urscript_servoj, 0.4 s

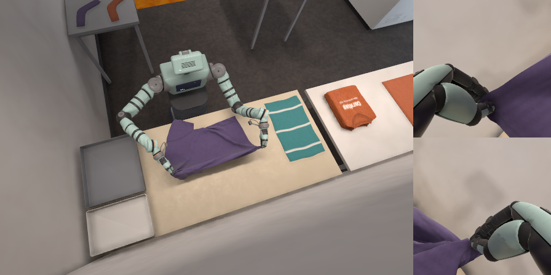R joints 82 76 -54 90 -125 34 -158, 720 -267 227, 54 19 -82, 77 27 58, 0, tips 15 39 102, 18 44 105, 6 43 104. L joints 68 25 26 85 53 -89 9, 732 325 233, 56 -10 -82, -81 15 -57, 0, tips 16 -36 103, 19 -48 106, 7 -45 105. Torso joints 146. Base. Camera 977 -164 1430, -32 13 -94, 30 95 3
servoj([1.4374, 1.3238, -0.9395, 1.5756, -2.1842, 0.5963, -2.7602]) # right
rq_move(255) # right
set_thumb([0.015, 0.039, 0.102]) # right
set_index([0.018, 0.044, 0.105]) # right
set_middle([0.006, 0.043, 0.104]) # right
servoj([1.1870, 0.4284, 0.4577, 1.4922, 0.9168, -1.5511, 0.1526]) # left
rq_move(255) # left
set_thumb([0.016, -0.036, 0.103]) # left
set_index([0.019, -0.048, 0.106]) # left
set_middle([0.007, -0.045, 0.105]) # left
set_torso([0.146])
set_base([0.000, 0.000, 0.0000])

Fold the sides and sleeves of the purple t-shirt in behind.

servoj([1.5468, 1.3968, -0.9130, 1.6271, -2.1330, 0.6832, -2.8027]) # right
set_thumb([0.017, 0.066, 0.086]) # right
set_index([0.016, 0.024, 0.093]) # right
set_middle([0.004, 0.036, 0.100]) # right
servoj([1.2968, 0.4755, 0.4672, 1.5434, 0.9700, -1.6918, 0.2516]) # left
set_thumb([0.017, -0.064, 0.086]) # left
set_index([0.016, -0.025, 0.093]) # left
set_middle([0.004, -0.034, 0.098]) # left
set_torso([0.113])
